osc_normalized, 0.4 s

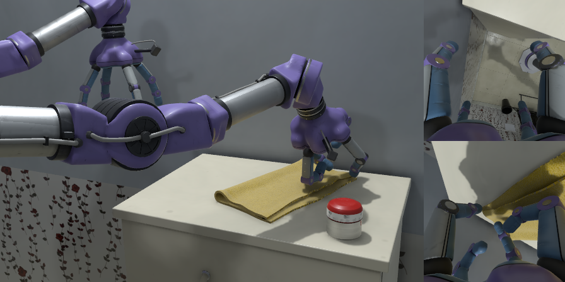R 926 -462 40, 56 -5 -83, 13 99 2, 42, tips 0 -50 178, 34 0 132, 0 12 179, -34 0 132. L 772 70 159, 1 -3 -100, -32 -95 2, 195, tips 0 110 179, 110 0 179, 0 -110 179, -110 0 179. Camera -76 -865 404, 77 58 -27, 59 -80 -3

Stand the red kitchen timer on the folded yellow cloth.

[-0.243, -0.102, 0.256, -0.006, 0.059, -0.009, 0.55, 0.000, 0.000, 0.000, 0.000, 0.000, 0.000, 0.000, 0.000, 0.000, 0.000, 0.000, 0.000, 0.000, 0.000, 0.000, 0.000, 0.000, 0.000, -1.00, 0.000, 0.000, 0.000, 0.000, 0.000, 0.000, 0.000, 0.000, 0.000, 0.000, 0.000, 0.000]
